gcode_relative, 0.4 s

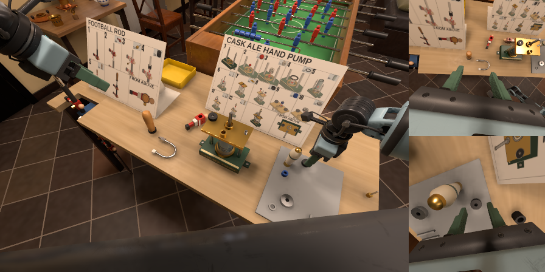R 433 -392 50, 0 0 -100, 75 -66 0, 46. L 543 207 324, 35 -36 -87, -71 -71 0, 60. Base. Camera 174 -7 580, 58 -6 -81, -10 -100 0

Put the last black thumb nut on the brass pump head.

T1 G91 G1 X0.0 Y1.0 Z-26.4
